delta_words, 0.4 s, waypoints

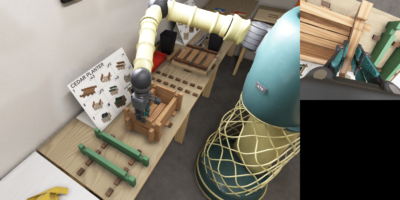R -33 710 599, 0 100 0, -52 0 -86, 18. Camera 854, 0 71 71, 100 0 0

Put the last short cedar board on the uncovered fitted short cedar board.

R down 8 tipaway 0 open 20
